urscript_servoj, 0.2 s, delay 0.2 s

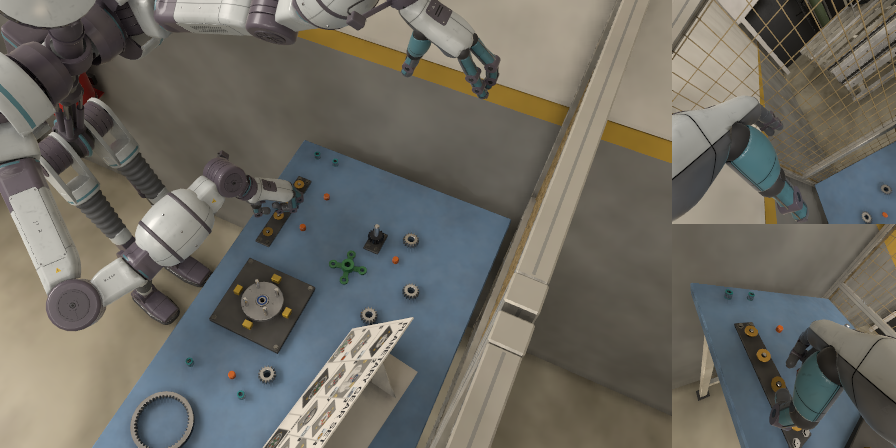R joints 76 30 -72 119 40 -72 37, 575 106 38, -1 1 -100, 70 72 0, 23, tips 24 28 134, 25 89 135, 9 54 93. L joints 127 8 -35 42 22 -100 15, 952 189 668, 7 17 -98, -98 -15 -10, 119, tips 21 14 152, 30 -130 154, 6 -130 154. Torso joints 483. Camera 1253 -597 1458, -31 45 -84, 83 56 -1
servoj([1.3293, 0.5188, -1.2646, 2.0771, 0.7005, -1.2516, 0.6422]) # right
rq_move(205) # right
set_thumb([0.024, 0.028, 0.134]) # right
set_index([0.025, 0.089, 0.135]) # right
set_middle([0.009, 0.054, 0.093]) # right
servoj([2.2129, 0.1396, -0.6096, 0.7318, 0.3784, -1.7497, 0.2636]) # left
rq_move(0) # left
set_thumb([0.021, 0.014, 0.152]) # left
set_index([0.030, -0.130, 0.154]) # left
set_middle([0.006, -0.130, 0.154]) # left
set_torso([0.483])

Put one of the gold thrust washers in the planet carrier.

servoj([1.2986, 0.5186, -1.2782, 2.0622, 0.6610, -1.2227, 0.6385]) # right
rq_move(221) # right
set_thumb([0.024, 0.033, 0.134]) # right
set_index([0.026, 0.084, 0.135]) # right
set_middle([0.009, 0.055, 0.093]) # right
